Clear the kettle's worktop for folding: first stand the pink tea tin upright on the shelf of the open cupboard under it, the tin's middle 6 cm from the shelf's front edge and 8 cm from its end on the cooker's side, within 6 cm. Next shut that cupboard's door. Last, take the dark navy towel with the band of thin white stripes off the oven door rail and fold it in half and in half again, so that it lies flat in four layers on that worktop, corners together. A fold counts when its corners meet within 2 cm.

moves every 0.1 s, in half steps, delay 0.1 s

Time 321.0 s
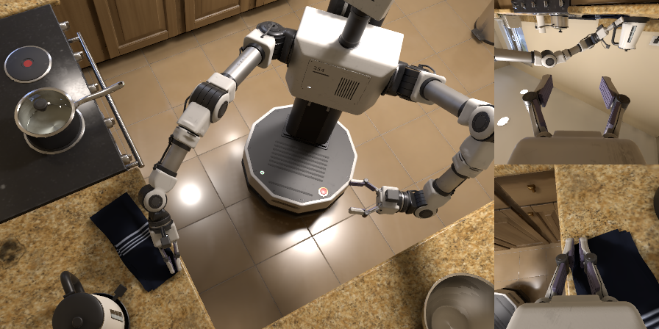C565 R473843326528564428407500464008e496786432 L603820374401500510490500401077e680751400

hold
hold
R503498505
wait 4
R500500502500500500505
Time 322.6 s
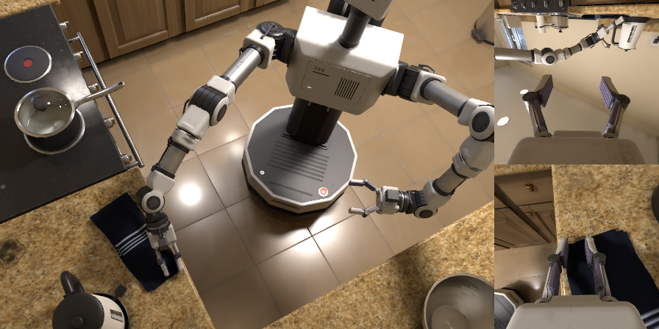C565 R471843325528564429407500463032e495790431 L603820374401500510490500401077e680751400

hold
hold
hold
R495496505495500503512
R491494507493500507523
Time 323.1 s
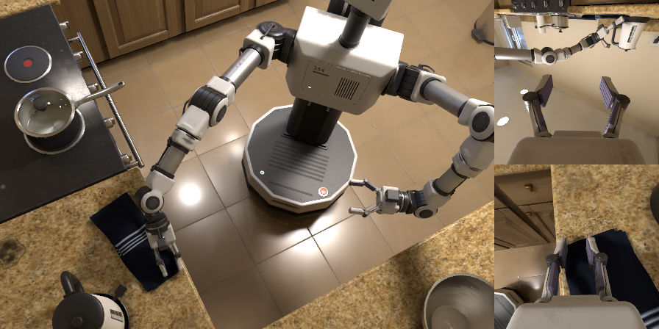C565 R471843325528564429407500464032e495790431 L603820374401500510490500401077e680751400

R487494508
R484496510
R489500508
R495502505
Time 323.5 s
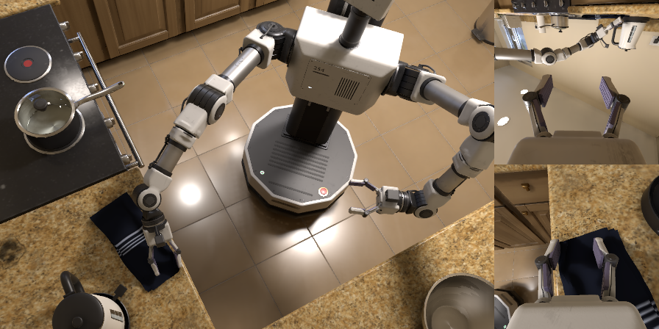C565 R468843326526563427407496464055e494789432 L603820374401500510490500401077e680751400

hold
hold
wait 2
R501500504
R501502504
